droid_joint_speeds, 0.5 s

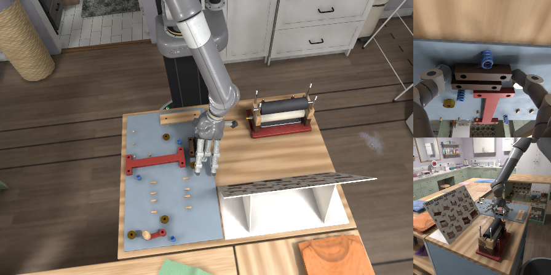R joints 8 38 25 118 -69 51 44, 529 9 34, 4 -34 -94, 100 2 4, 90, tips 0 -59 176, 30 125 157, 0 54 178, -30 125 157. Torso joints 806. Base. Camera 1158 -5 1055, -54 4 -84, 13 99 -4

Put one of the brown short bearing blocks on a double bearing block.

[0.00, 0.00, 0.00, 0.00, 0.00, 0.00, 0.00, 0.54, 0.000, 0.001, 0.000, 0.000, 0.000, 0.000, 0.000, -0.005, 0.000, 0.000, 0.000, 0.000, 0.000, 0.000, 0.000, 0.000]
